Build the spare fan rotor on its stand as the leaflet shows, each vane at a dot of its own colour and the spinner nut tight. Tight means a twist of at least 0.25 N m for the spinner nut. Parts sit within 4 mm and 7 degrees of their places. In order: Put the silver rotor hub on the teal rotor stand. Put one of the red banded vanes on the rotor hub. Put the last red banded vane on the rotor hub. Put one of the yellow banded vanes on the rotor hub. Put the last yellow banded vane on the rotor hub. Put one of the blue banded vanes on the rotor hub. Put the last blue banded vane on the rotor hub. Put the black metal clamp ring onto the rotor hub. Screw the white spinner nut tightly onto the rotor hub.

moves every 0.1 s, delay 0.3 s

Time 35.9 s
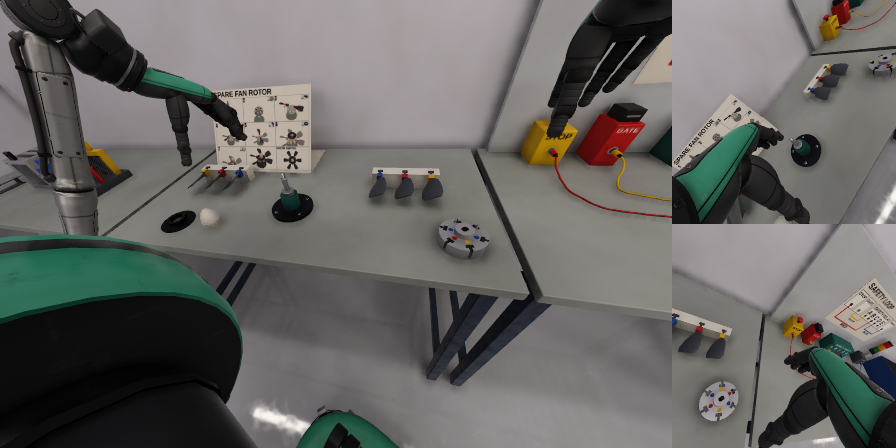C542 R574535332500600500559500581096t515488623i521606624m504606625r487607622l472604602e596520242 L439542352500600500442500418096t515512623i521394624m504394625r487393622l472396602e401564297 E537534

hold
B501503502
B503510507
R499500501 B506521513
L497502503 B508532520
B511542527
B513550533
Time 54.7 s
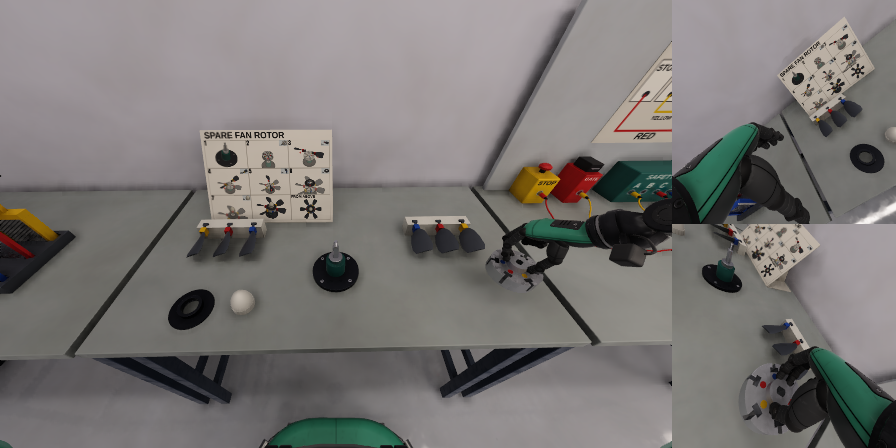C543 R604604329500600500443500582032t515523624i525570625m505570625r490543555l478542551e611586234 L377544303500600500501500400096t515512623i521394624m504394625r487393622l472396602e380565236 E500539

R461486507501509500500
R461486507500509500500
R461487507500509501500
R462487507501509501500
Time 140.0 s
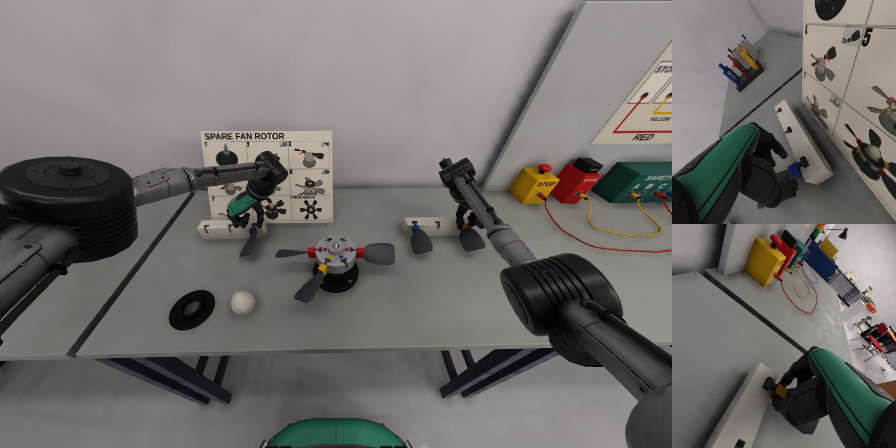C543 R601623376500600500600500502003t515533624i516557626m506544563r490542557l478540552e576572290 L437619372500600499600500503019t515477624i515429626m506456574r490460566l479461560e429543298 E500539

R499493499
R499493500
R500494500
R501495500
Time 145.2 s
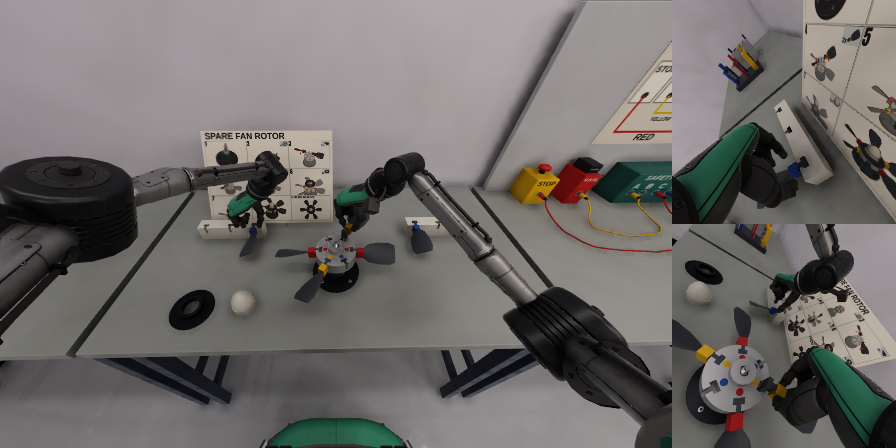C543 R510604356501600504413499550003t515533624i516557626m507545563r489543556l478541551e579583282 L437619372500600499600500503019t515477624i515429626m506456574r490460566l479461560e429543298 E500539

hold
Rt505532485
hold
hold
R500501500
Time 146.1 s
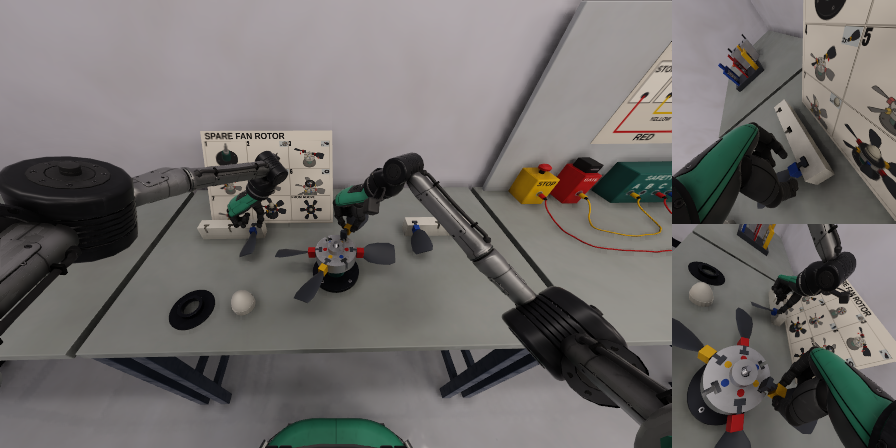C543 R510604356501600504413499550003t516533624i516557626m507545563r489543556l478541551e579583282 L437619372500600499600500503019t515477624i515429626m506456574r490460566l479461560e429543298 E500539

R500503501
R500501500
hold
hold
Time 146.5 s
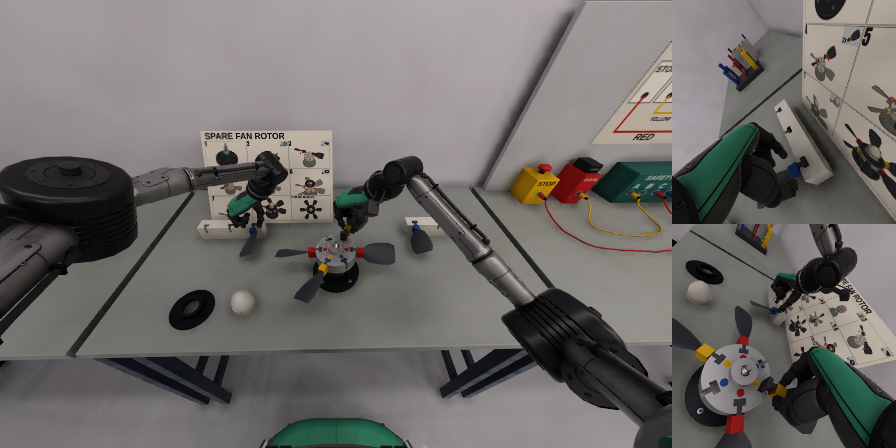C543 R509606356501600504414499550003t516533624i516557626m507545563r489543556l478541551e579583281 L437619372500600499600500503019t515477624i515429626m506456574r490460566l479461560e429543298 E500539

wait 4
R500500500
hold
R500501500
hold
hold
R500501500
hold
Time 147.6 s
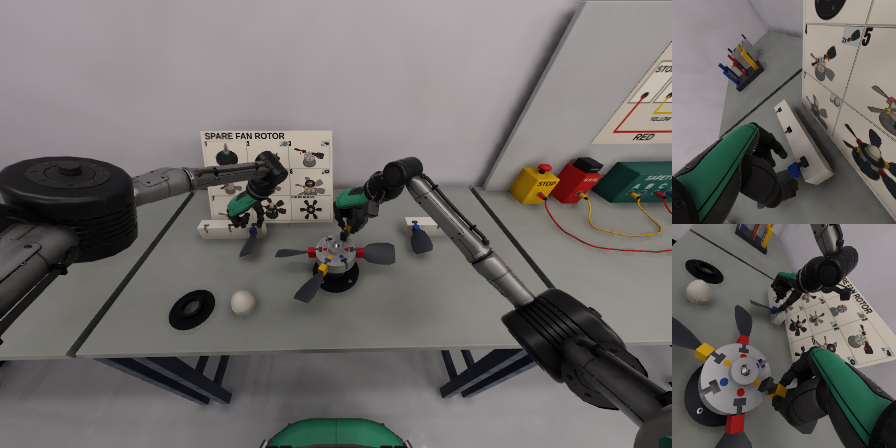C543 R510606357501600504414499550003t516533624i516557626m507545563r489543556l478541551e579583281 L437619372500600499600500503019t515477624i515429626m506456574r490460566l479461560e429543298 E500539

hold
R500500500
R500501500
hold
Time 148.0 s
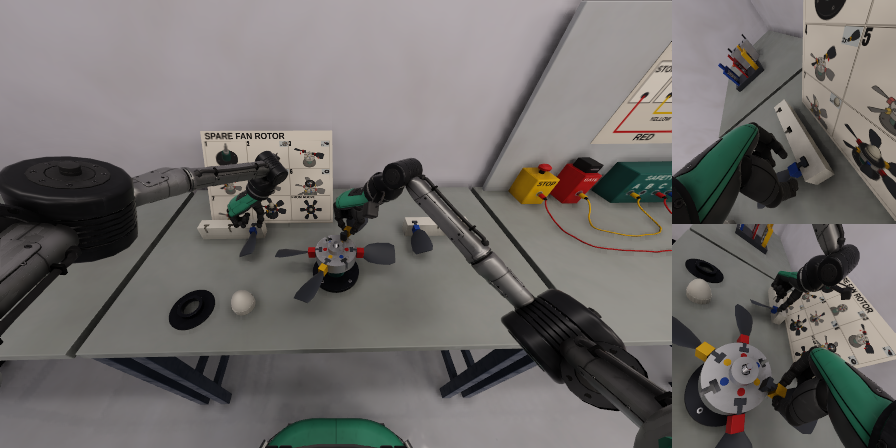C543 R510607357501600504414499550003t516533624i516557626m507545563r489543556l478541551e579584281 L437619372500600499600500503019t515477624i515429626m506456574r490460566l479461560e429543298 E500539

R500501499
R500502499
hold
R500502499
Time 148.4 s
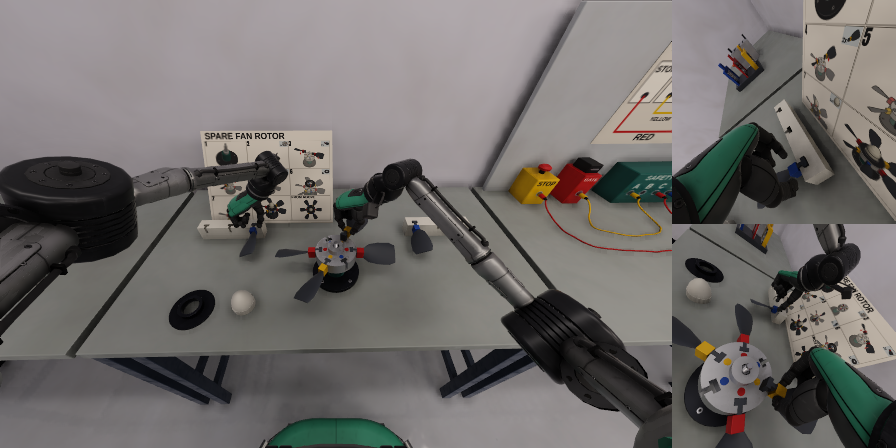C543 R510607357501600504414499550003t516533624i516557626m507545563r489543556l478541551e579584281 L437619372500600499600500503019t515477624i515429626m506456574r490460566l479461560e429543298 E500539

R500502499
R500503499
R500503499
R500503500
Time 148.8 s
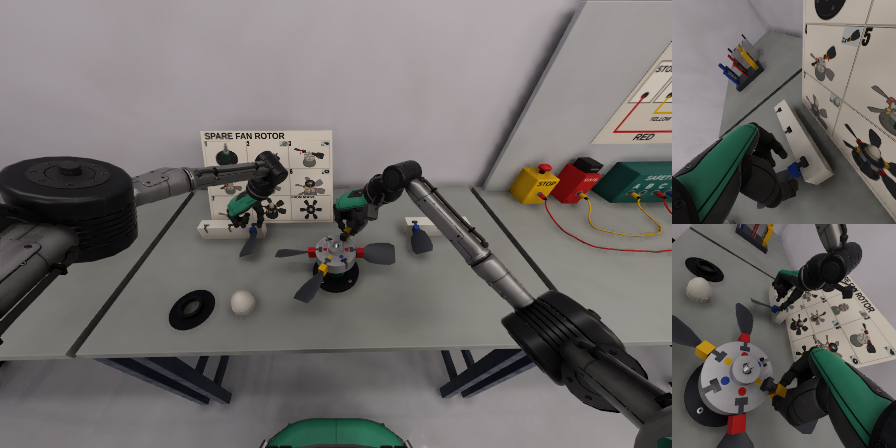C543 R509608357501600504414499550003t516533624i516557626m507545563r489543556l478541551e579584281 L437619372500600499600500503019t515477624i515429626m506456574r490460566l479461560e429543298 E500539

R500503500
R500503500
R500503499
R500503499
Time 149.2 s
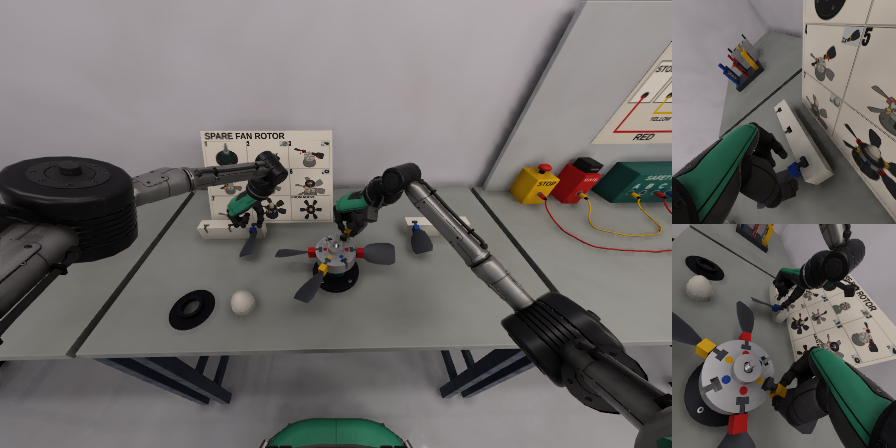C543 R509610357501600504414499550003t516533624i516557626m507545563r489543556l478541551e579584280 L437619372500600499600500503019t515477624i515429626m506456574r490460566l479461560e429543298 E500539

R500502500
R500502500
R500502499
hold
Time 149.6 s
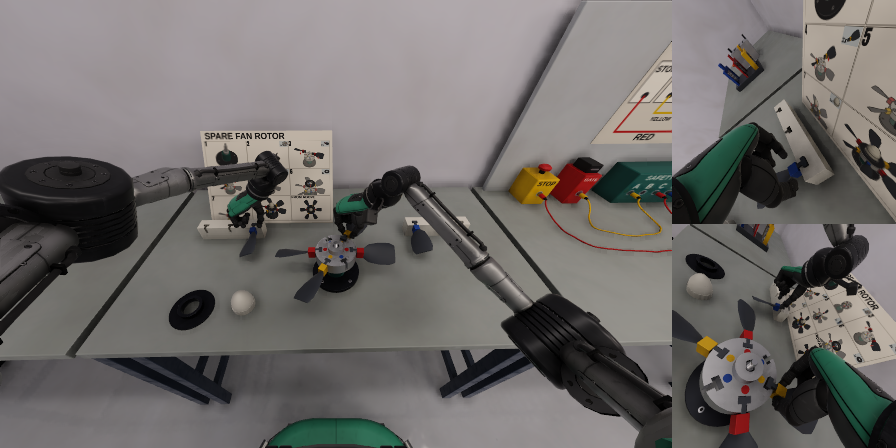C543 R509611357501600504414499550003t516533624i516557626m507545563r489543556l478541551e579585280 L437619372500600499600500503019t515477624i515429626m506456574r490460566l479461560e429543298 E500539

R500501500
hold
R500501500
hold
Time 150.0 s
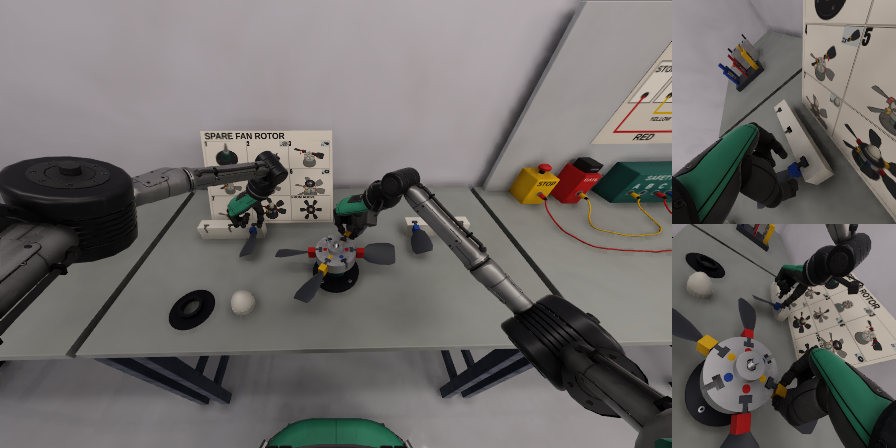C543 R510612357501600504414499550003t516533624i516557626m507545563r489543556l478541551e579585280 L437619372500600499600500503019t515477624i515429626m506456574r490460566l479461560e429543298 E500539

R500501500
hold
R500501499
hold
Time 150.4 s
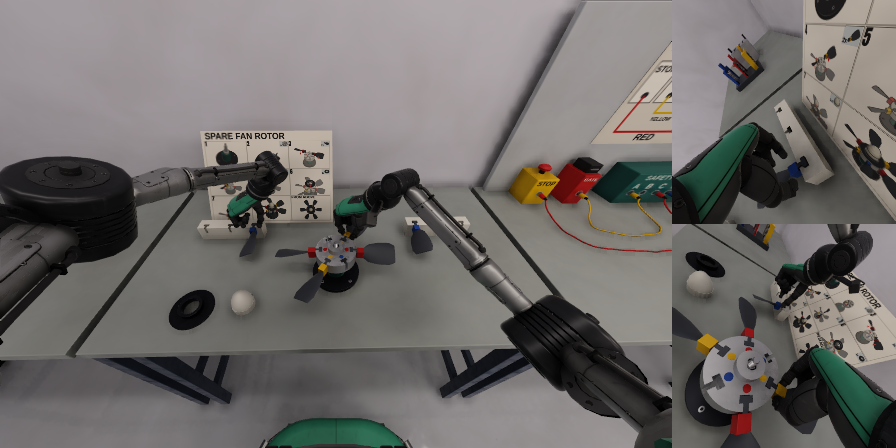C543 R510612357501600504414499550003t516533624i516557626m507545563r489543556l478541551e579585280 L437619372500600499600500503019t515477624i515429626m506456574r490460566l479461560e429543298 E500539

hold
R500501500
hold
hold
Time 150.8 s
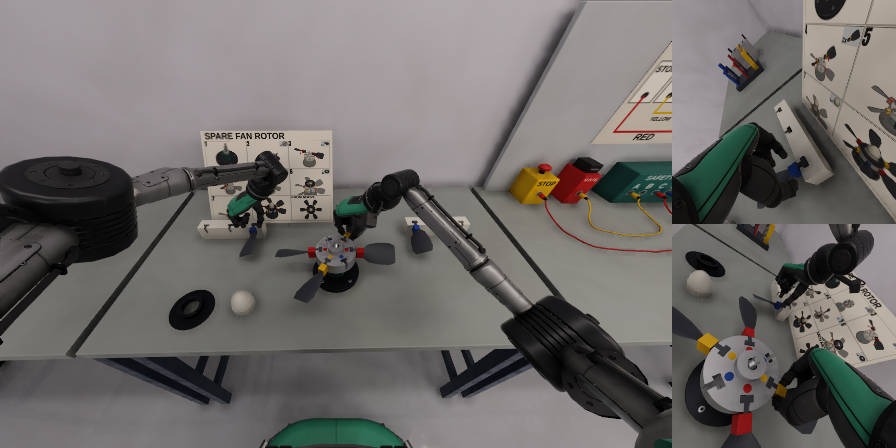C543 R509613357501600504414499550003t516533624i516557626m507545563r489543556l478541551e579585280 L437619372500600499600500503019t515477624i515429626m506456574r490460566l479461560e429543298 E500539

hold
Rt502517494i503481492
Rt499500500i500499500
R500501500t500499500i500501500
Rt500499500i500502500
Rt500499500i500502500
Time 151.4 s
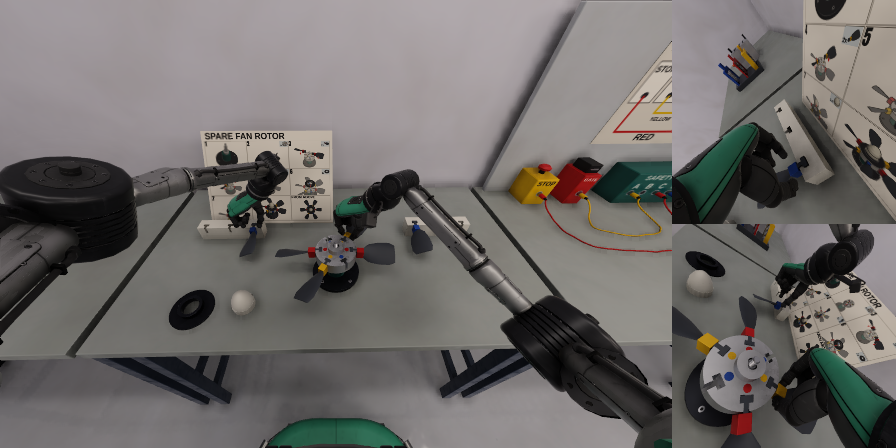C543 R509613357501600504414499550003t516533624i516557626m507545563r489543556l478541551e578585280 L437619372500600499600500503019t515477624i515429626m506456574r490460566l479461560e429543298 E500539

Rt501498500i500502500
Rt500492500i499509499m500498503r500499504l500500502
Rt500491500i499510499m500499504l500499503
Rt500494500m500499508r500498507l501498506
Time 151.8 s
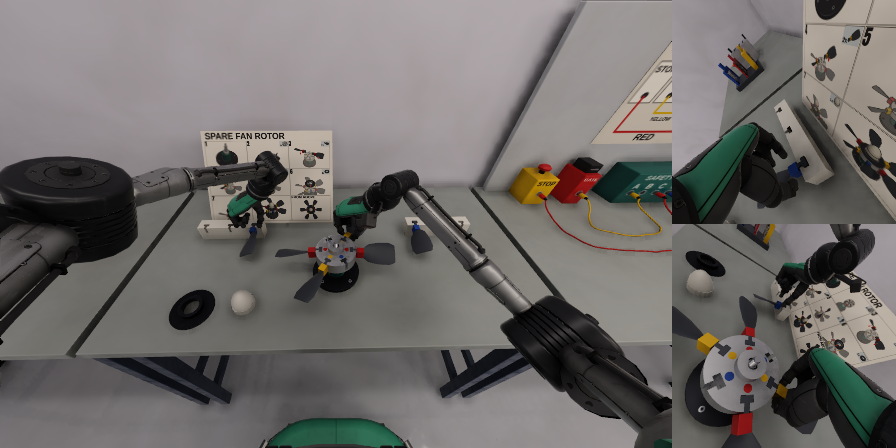C543 R509613357501600504414499550007t515530624i516560626m507545563r489543556l478541551e578585280 L437619372500600499600500503019t515477624i515429626m506456574r490460566l479461560e429543298 E500539

Rt500499500m500501505r500500504
Rm500500503r500501503l500500503
Rm500500502r500500502l500500502
hold
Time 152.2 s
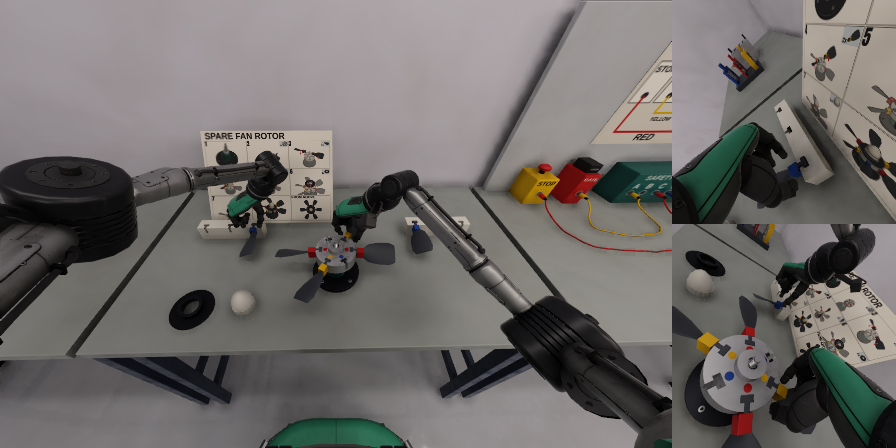C543 R509613357501600504414499550019t515522624i515570625m507544567r490542560l478540554e578585280 L437619372500600499600500503019t515477624i515429626m506456574r490460566l479461560e429543298 E500539

Rm500500502
Rm500500502r500499501l501500501
Rm500500502
Rm500500502r500499501
R500495499r500500501
R500487499
R501480500501501500500
R503476502501502500500
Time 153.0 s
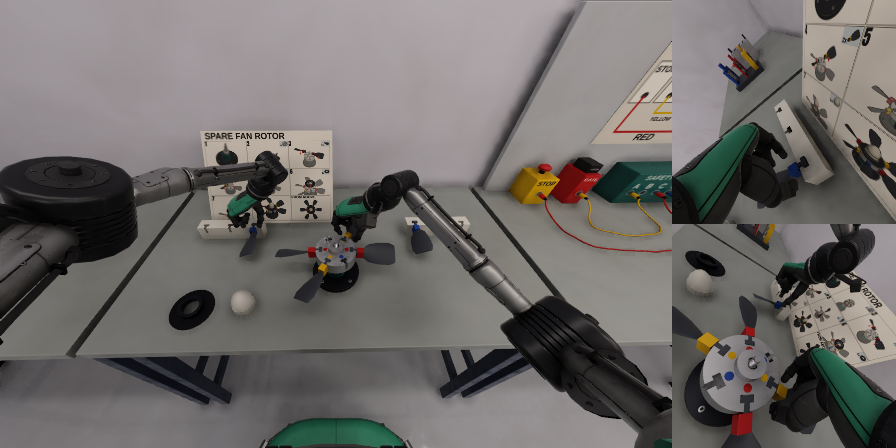C543 R509613357501600504414499550019t515523624i515571625m507543573r490540565l479539559e578585280 L437619372500600499600500503019t515477624i515429626m506456574r490460566l479461560e429543298 E500539

R507479502500507500500
R509485503499513500500
R512493503500517500500
R513498504500519501500
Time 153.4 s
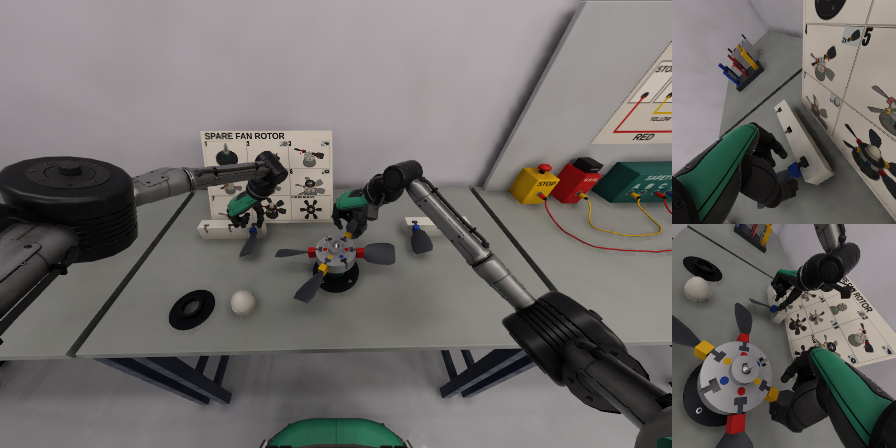C543 R510606357501600505414498552019t515523624i515571625m507543574r490540566l479539559e579584281 L437619372500600499600500503019t515477624i515429626m506456574r490460566l479461560e429543298 E500539

R514500504500520501500
R514501505500519500500e506502496
R514501505500519500500e505501497
R514501504500519500500
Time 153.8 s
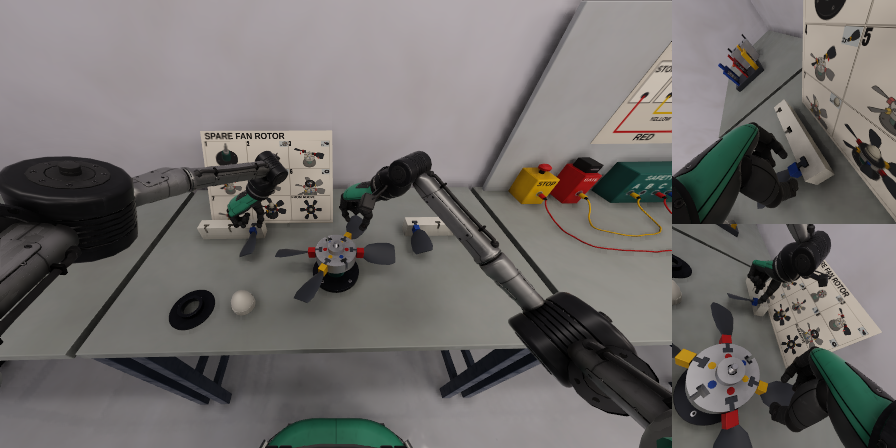C543 R514602358501600504425498566019t515523624i515571625m507543574r490540566l479539559e581584280 L437619372500600499600500503019t515477624i515429626m506456574r490460566l479461560e429543298 E500539

R514500504500519500500
R514501504500519500500
R514501504500519500500
R514501504500519500500
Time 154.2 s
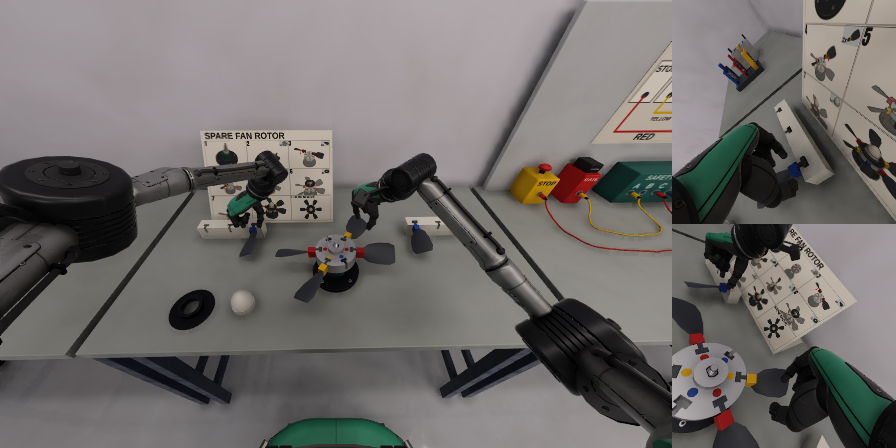C543 R521603360501600503450498586019t515523624i515571625m507543574r490540566l479539559e583585278 L437618371500600499600500503019t515477624i515429626m506456574r490460566l479461560e429542298 E500539

R514500505500519500500
R513500505500519500500
R513500505500519500500
R514501504500519500500
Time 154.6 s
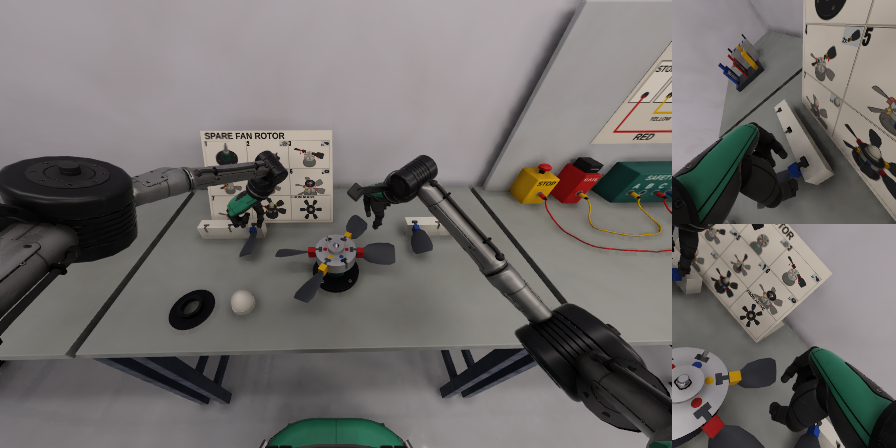C543 R527603362501600503475497597019t515523624i515571625m507543574r490540566l479539559e583586277 L437618372500600499600500503019t515477624i515429626m506456574r490460566l479461560e429543298 E500539

R514501504500519500500
R514501505500519500500
R514500505500519500500
R515501505500519500500
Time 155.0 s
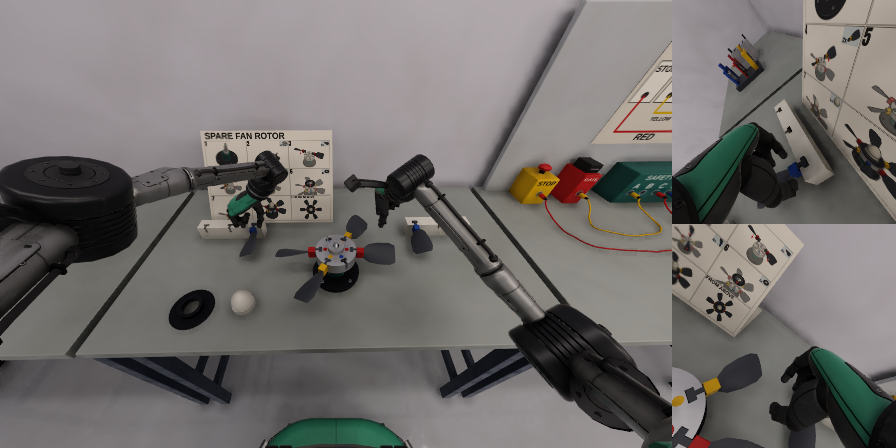C543 R532603364502600502502498600019t515523624i515571625m507543574r490540566l479539559e581587277 L437619371500600499600500503019t515477624i515429626m506456574r490460566l479461560e429543298 E500539

R514501505500519500500
R514501505500519500500
R514500504500519500500
R514500504500519500500
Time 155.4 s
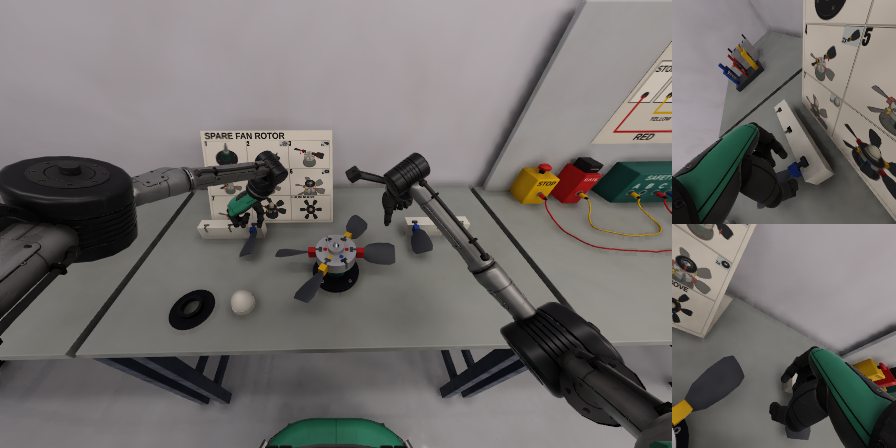C543 R538604366501600502530498595019t515523624i515571625m507543574r490540566l479539559e578587278 L437619372500600499600500503019t515477624i515429626m506456574r490460566l479461560e429543298 E500539

R514500504500519500500
R514501505500519500500
R514501505500519500500
R514501505500519500500
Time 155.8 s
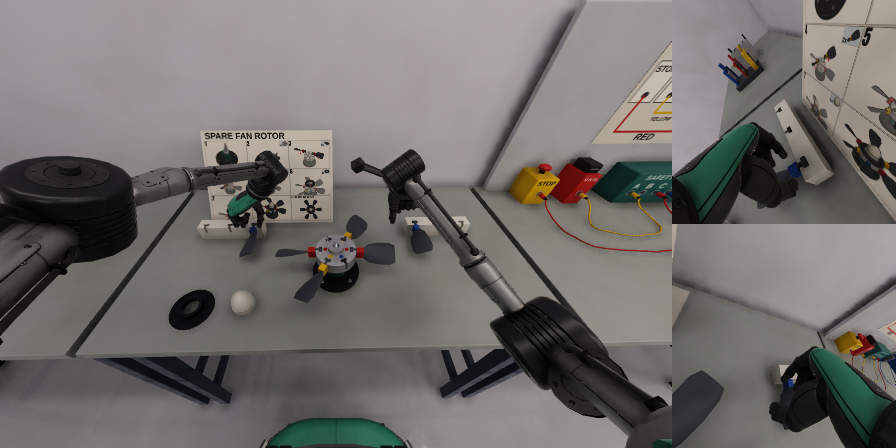C543 R544604368501600501555498584019t515523624i515571625m507543574r490540566l479539559e574586280 L437618372500600499600500503019t515477624i515429626m506456574r490460566l479461560e429543298 E500539

R514501505500519500500e493491509
R514500505500519500500
R514502504500519500500
R514506504500519500500
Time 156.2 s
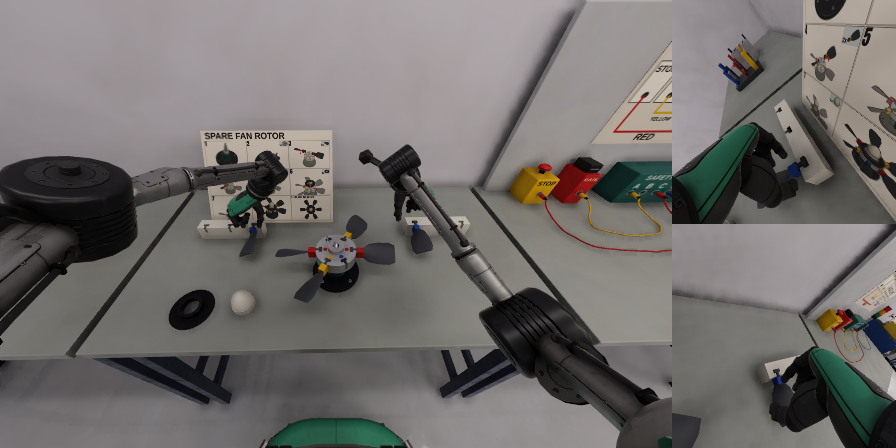C543 R549605370501600501573498568019t515523624i515571625m507543574r490540566l479539559e571584283 L437619372500600500600500503019t515477624i515429626m506456574r490460566l479461560e429543298 E500539

R514511504500519500500
R514515505500519500500
R514519505500519500500
R515520505500520500500
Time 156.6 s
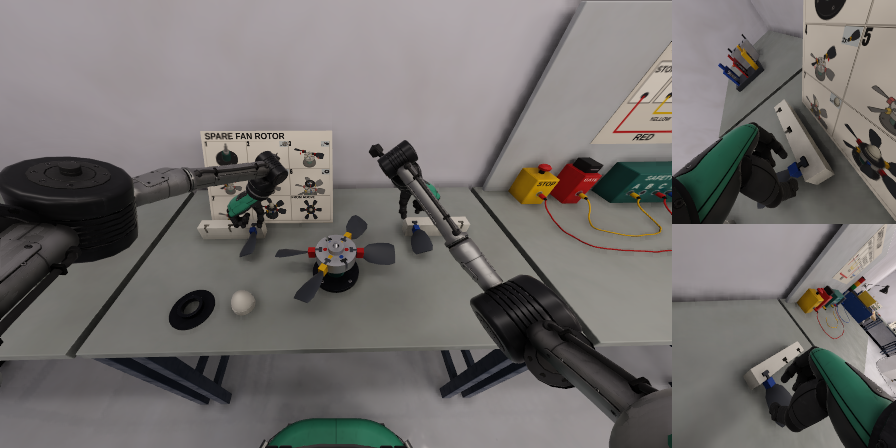C543 R555606372501600500590499543019t515523624i515571625m507543574r490540566l479539559e567581286 L437619372500600499600500503019t515477624i515429626m506456574r490460566l479461560e429543298 E500539

R513519504500517500500
R510514503501513500500
R506509502501508500500
R502503501500504500500
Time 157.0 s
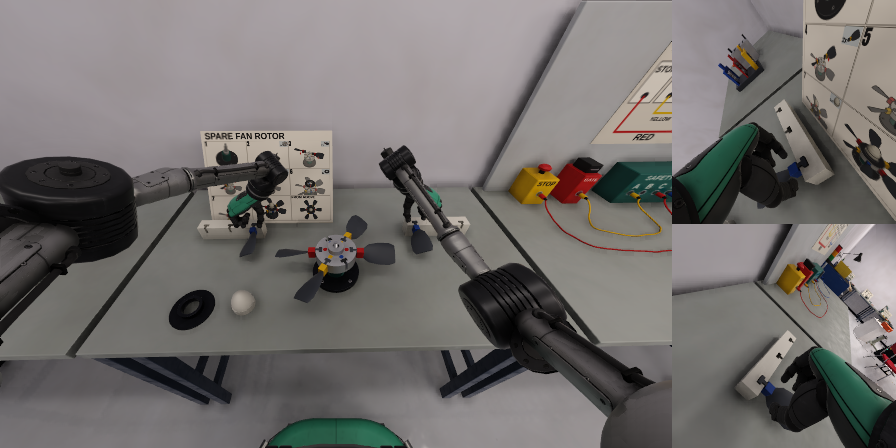C543 R561614374501600500599499516019t515523624i515571625m507543574r490540566l479539559e562577290 L437619372500600500600500503019t515477624i515429626m506456574r490460566l479461560e429543298 E500539

hold
hold
hold
hold
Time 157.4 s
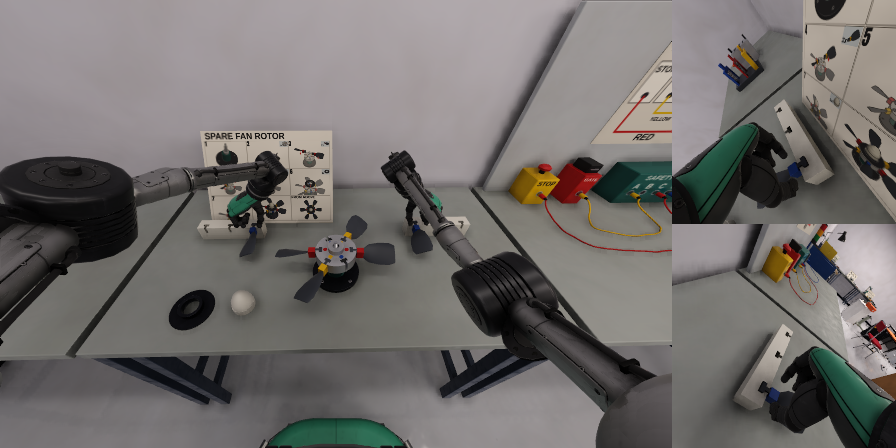C543 R564618375500600500600500502019t515523624i515571625m507543574r490540566l479539559e559574292 L437619372500600500600500503019t515477624i515429626m506456574r490460566l479461560e429543298 E500539

L500501500
L500502500
L500504499
L500505499
L500506499
L500506500500500501500
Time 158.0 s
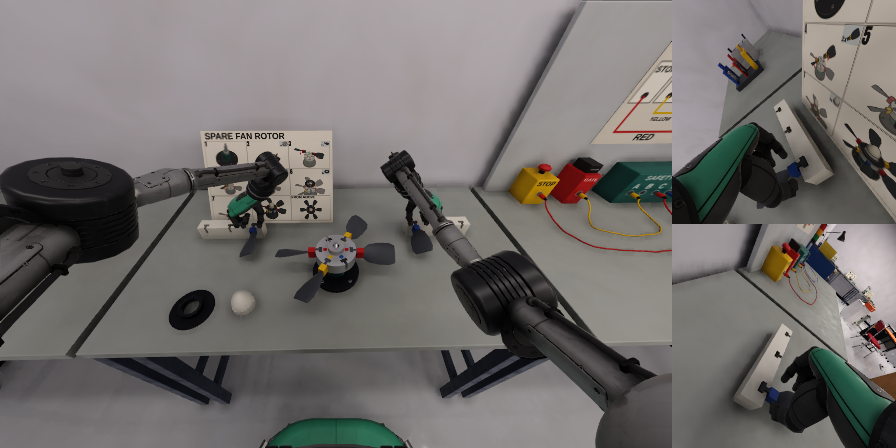C543 R564618375500600500600500502019t515523624i515571625m507543574r490540566l479539559e559574292 L437619372500600499600500503019t515477624i515429626m506456574r490460566l479461560e429543298 E500539

L499506500
L499506499
L500505499
L500505500500499500500
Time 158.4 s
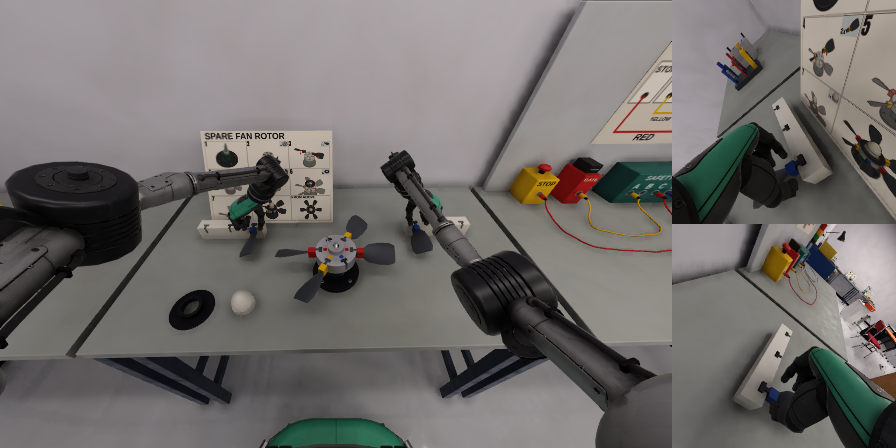C543 R564618375500600500600500502019t515523624i515571625m507543574r490540566l479539559e559574292 L437621371500600499600500503019t515477624i515429626m506456574r490460566l479461560e430544298 E500539

L500504500
L500503500
hold
hold
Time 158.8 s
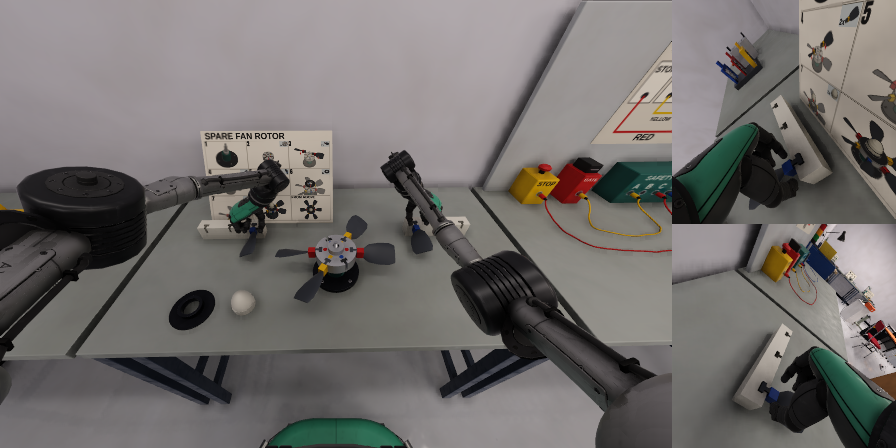C543 R564618375500600500600500502019t515523624i515571625m507543574r490540566l479539559e559574292 L437624371499600499600501503019t515477624i515429626m506456574r490460566l479461560e431546298 E500539

hold
Lt500495500i500507499
hold
Li500506500
Lt500496500i500504500
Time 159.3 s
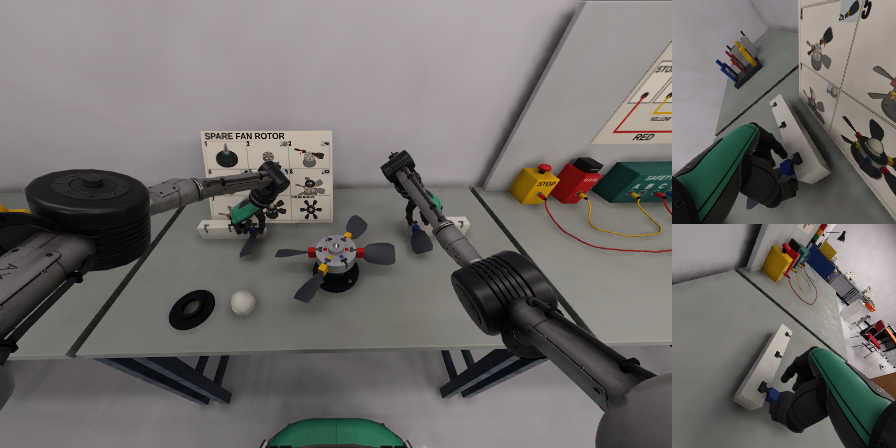C543 R564618375500600500600500502019t515523624i515571625m507543574r490540566l479539559e559574292 L437625371499600499600501504019t515477624i515429626m506456574r490460566l479461560e431547298 E500539

Lt500496500i500504500
Lt500496500i500505500
Lt500496500i500505500
Lt500496500i500503500
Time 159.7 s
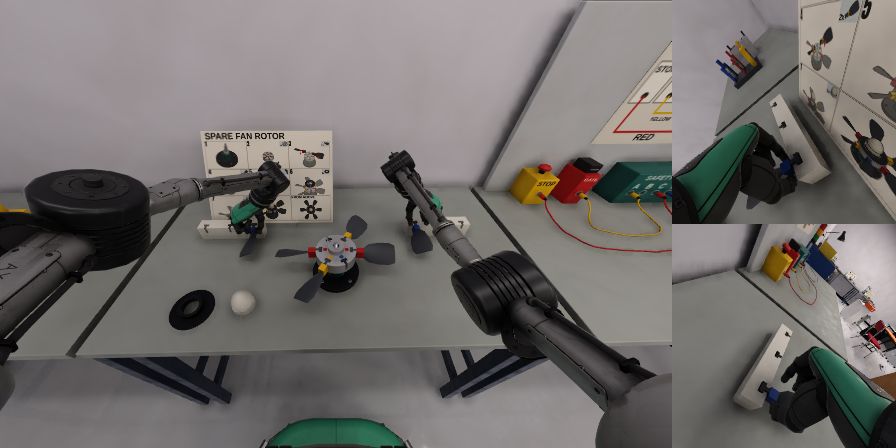C543 R564618375500600500600500502019t515523624i515571625m507543574r490540566l479539559e559574292 L437625371499600499600501504011t515472624i515436626m506456574r490460566l479461560e431546298 E500539

Lt501500500
Lt501489496i502513495m500500499r500500499l500500499
Lt503476491i505525489m500500497r500500497l500500497
Lt504466484i507533482l501500497
Lm500500497r500500497
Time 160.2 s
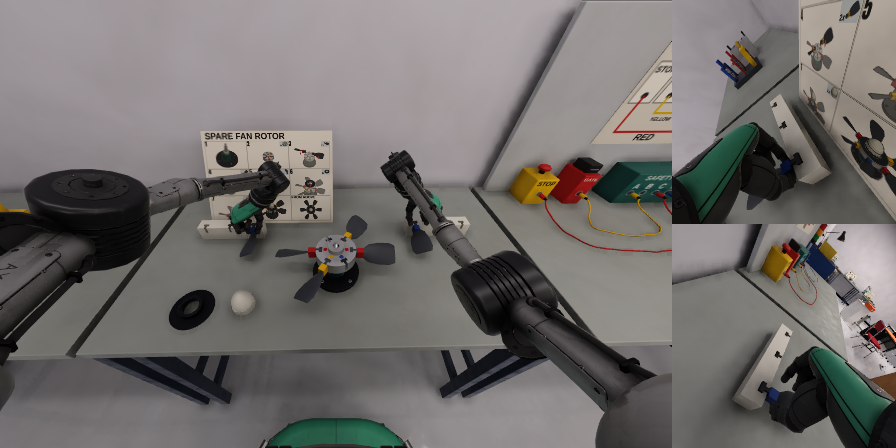C543 R564618375500600500600500502019t515523624i515571625m507543574r490540566l479539559e559574292 L437625371499600499600501504005t515468625i515439626m506456574r490460566l479461560e431546298 E500539

Li507532483m500500497r500500497l501499498
Lt504468485m500500497l501499498
Lm500500497r500500497l500500498
Lm500500497r500499497l500500498
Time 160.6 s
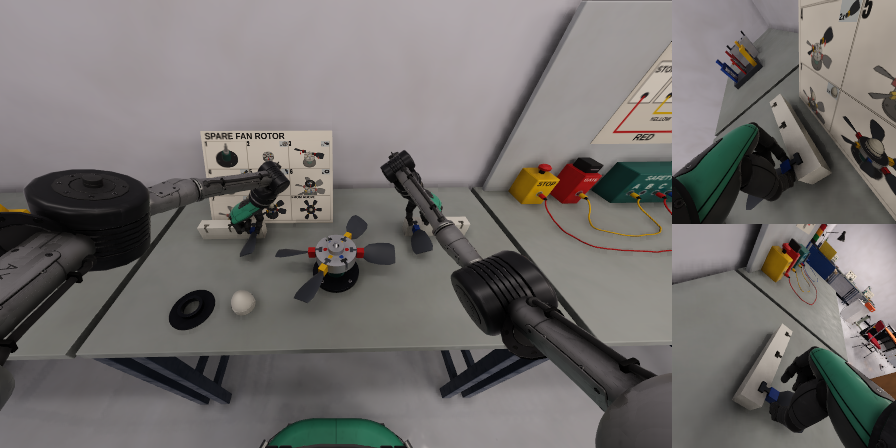C543 R564618375500600500600500502019t515523624i515571625m507543574r490540566l479539559e559574292 L437625371499600499600501504002t515466624i516442625m506456572r490460563l479461557e431547298 E500539

hold
L500497500m500500497r500499497l500499498
L500496500
L500494500m500500497r500499498l500499498
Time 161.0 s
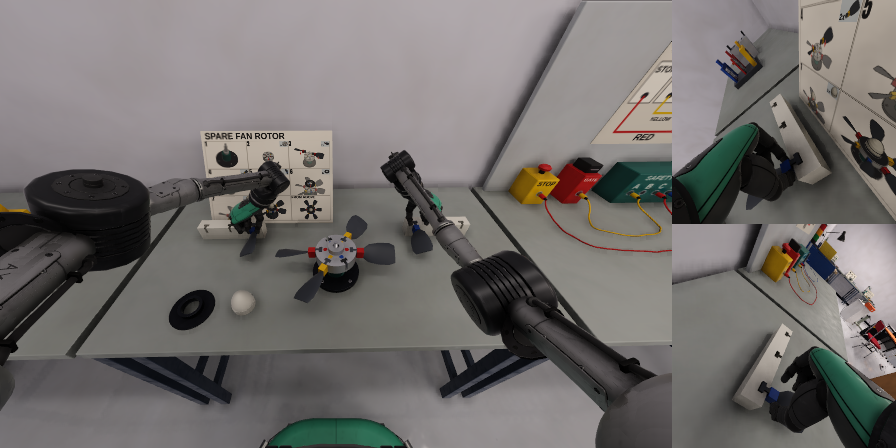C543 R564618375500600500600500502019t515523624i515571625m507543574r490540566l479539559e559574292 L437625371499600499600501504002t515466624i516441625m506456568r490460560l479460554e431547298 E500539

L500493500
L500492500
L500493500m500499499r500499499l500499499
L500493500
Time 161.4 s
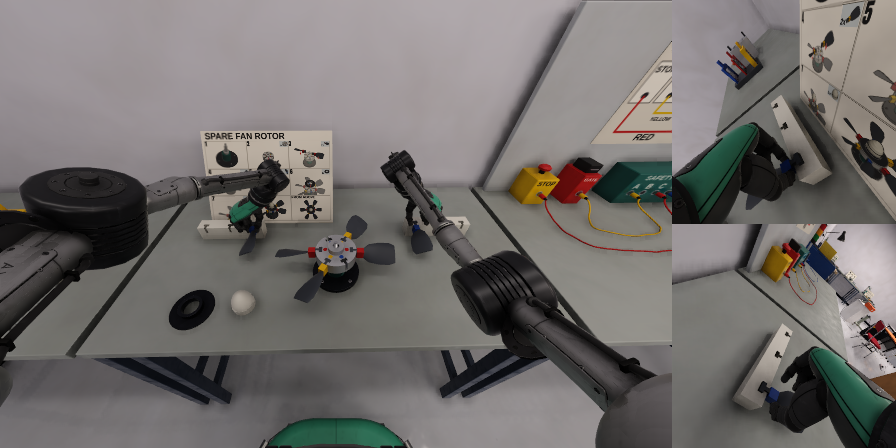C543 R564618375500600500600500502019t515523624i515571625m507543574r490540566l479539559e559574292 L437623371499600499600501504002t515466624i516441625m506456564r490459557l478459552e431546298 E500539

L500493500
L500493500
L500494500
L500494499
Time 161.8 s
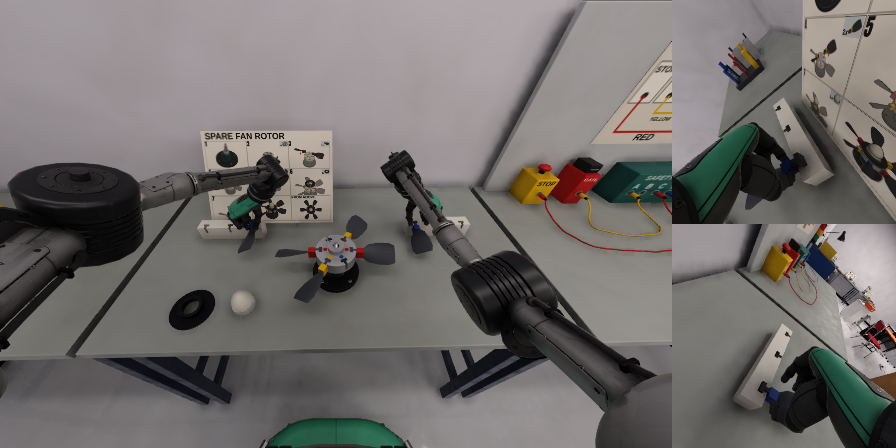C543 R564618375500600500600500502019t515523624i515571625m507543574r490540566l479539559e559574292 L436621371499600499600501504003t515466624i516441625m507455563r490458556l478458551e430544298 E500539

L500495499
hold
hold
L501499500500501500500
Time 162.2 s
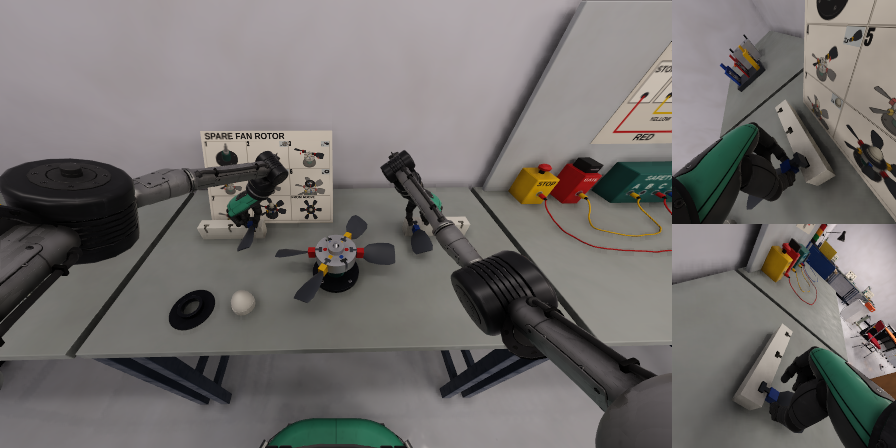C543 R564618375500600500600500502019t515523624i515571625m507543574r490540566l479539559e559574292 L437618371499600499600501504003t515466624i516441625m507455563r490458556l478458551e429543298 E500539

L503497499500504500500
L506495498500508500500
R500500499 L509492497500513500500e489488498
L512491495499517500500e487485497
L514489495499519500500
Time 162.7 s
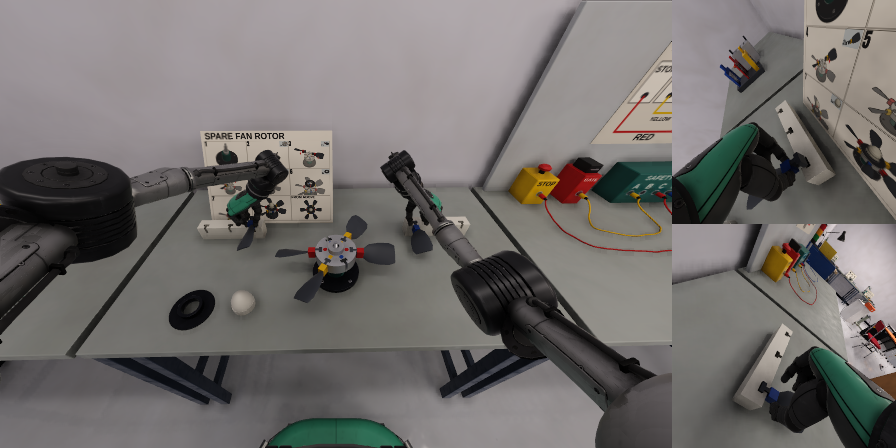C543 R564618375500600500600500502019t515523624i515571625m507543574r490540566l479539559e559574292 L437618371499600499600501502003t515466624i516441625m507455563r490458556l478458551e428542298 E500539

L515490495500520500500
L515489496500520500500
L515489496500519500500
L514489496500519500500
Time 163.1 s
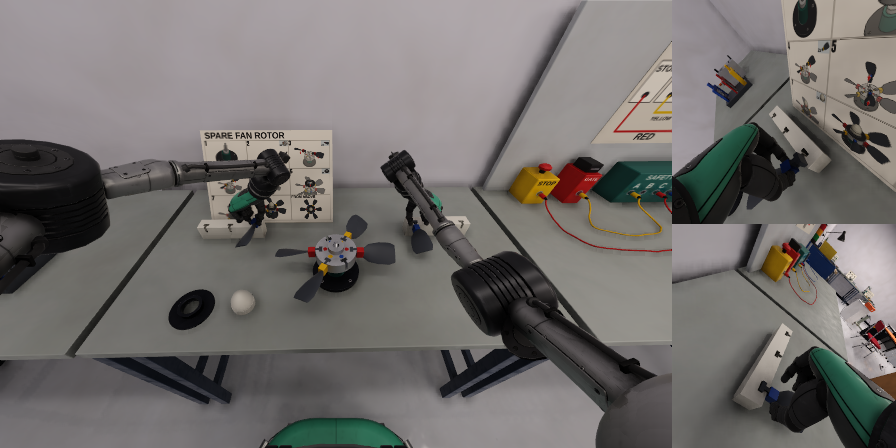C543 R564618375500600500600500502019t515523624i515571625m507543574r490540566l479539559e559574292 L442614370499600499598501479003t515466624i516441625m507455563r490458556l478458551e423537297 E500539

L514489495500519500500
L514489495499519500500e491488495
L515489496500519500500
L515490496500519500500
